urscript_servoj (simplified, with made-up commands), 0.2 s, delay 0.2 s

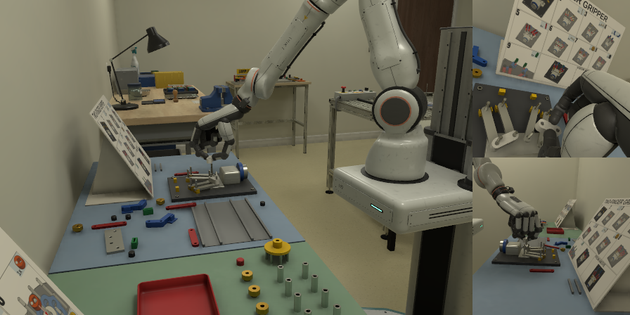R joints 49 12 128 87 16 -104, 482 -354 897, 12 3 -99, 83 -55 9, 2, tips 25 50 154, 26 82 156, 9 64 89, -15 61 80, -32 60 72. Torso joints 505. Base. Camera 765 870 1264, -28 -92 -28, -96 29 -2
servoj([0.8489, 0.2126, 2.2330, 1.5261, 0.2852, -1.8204])
rq_move(252)
set_thumb([0.025, 0.050, 0.154])
set_index([0.026, 0.082, 0.156])
set_middle([0.009, 0.064, 0.089])
set_ring([-0.015, 0.061, 0.080])
set_little([-0.032, 0.060, 0.072])
set_torso([0.505])
set_base([0.000, 0.000, 0.0000])

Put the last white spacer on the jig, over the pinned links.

servoj([0.8495, 0.2195, 2.2335, 1.5230, 0.2877, -1.8223])
rq_move(254)
set_thumb([0.025, 0.061, 0.148])
set_index([0.028, 0.071, 0.151])
set_ring([-0.015, 0.061, 0.079])
set_little([-0.031, 0.060, 0.072])
